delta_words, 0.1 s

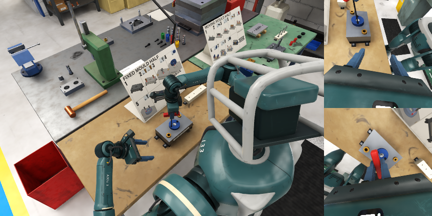R 24 775 589, 0 100 0, -11 0 99, 15. L -90 808 416, 71 64 31, 40 0 -92, 73. Base. Camera 948, -2 77 63, 100 3 0

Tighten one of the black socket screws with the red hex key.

R down 1 away 1 cw 2 close 7 L right 0 B500500500
